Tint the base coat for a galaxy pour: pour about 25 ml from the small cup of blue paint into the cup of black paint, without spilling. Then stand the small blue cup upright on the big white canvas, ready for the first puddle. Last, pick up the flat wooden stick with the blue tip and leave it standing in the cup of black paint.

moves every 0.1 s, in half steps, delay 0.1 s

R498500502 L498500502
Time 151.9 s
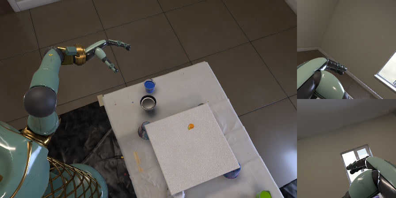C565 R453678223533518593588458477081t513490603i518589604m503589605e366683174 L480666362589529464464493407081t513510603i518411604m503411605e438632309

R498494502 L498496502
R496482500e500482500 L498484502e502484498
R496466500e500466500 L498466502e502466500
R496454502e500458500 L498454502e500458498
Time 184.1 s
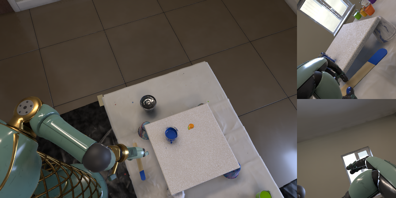C565 R453657223533518593588458477081t513490603i518589604m503589605e366662174 L491749304506599515403509480007t515475591i515449591m505462553e467658283

L504412520524520494500e480424510
L506424530524522492500e480442510
L508442540526522492500e490462516
L510460546528522492500e500484514
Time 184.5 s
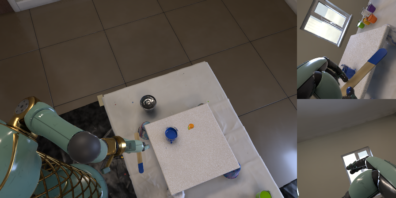C565 R453656223533518593588458477081t513490603i518589604m503589605e366662174 L493729310516593533401517500007t515475591i515449591m505462553e463640287

L512472550528522492500e504502506
L512484554526522492500e512518504
L512494558526522492500
L512500560528522490500
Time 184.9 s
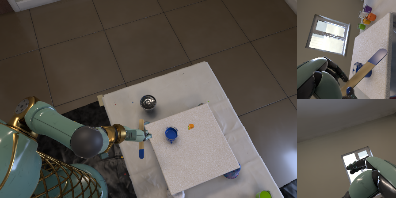C565 R453656223533518593588458477081t513490603i518589604m503589605e366662174 L496725320526585545404520518007t515475591i515449591m505462553e465641288

L512504562528522490500
L512508562526522492500
L512508562526522492500
L512508564528522492500
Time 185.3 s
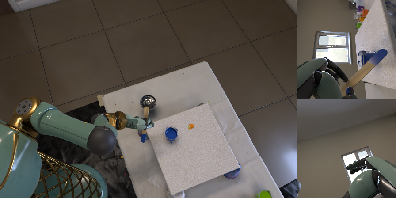C565 R453657223533518593588458477081t513490603i518589604m503589605e366662174 L500725334540572556410521539007t515475591i515449591m505462553e471652292

L514508564526522490500
L512510564526522490500
L512510564528522492500e506570532
L512508564528522492500
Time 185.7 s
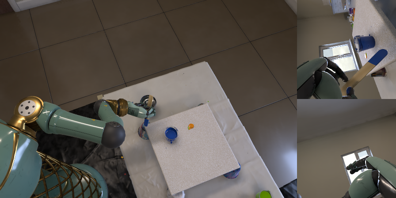C565 R453657223533518593588458477081t513490603i518589604m503589605e366662174 L503727348555557561420516558007t515475591i515449591m505462553e475666300

L512508562526520490500
L512508560524520492500
L512508558524520492500
L508506550522516492500
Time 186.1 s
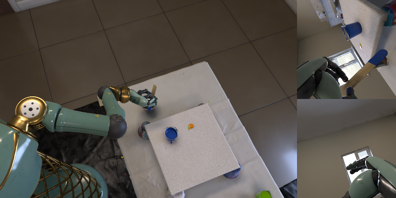C565 R453656223533518593588458477081t513490603i518589604m503589605e366662174 L507728362569541560432508573007t515475591i515449591m505462553e475680310

L506504540518512494500
L504504530514510496500
L502502520510508498500
L500500512506504498500
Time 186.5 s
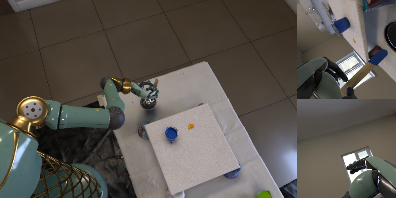C565 R453656224533518593588458477081t513490603i518589604m503589605e366662174 L509729370576531557440501580007t515475591i515449591m505462553e473687319

hold
L498500500
hold
hold
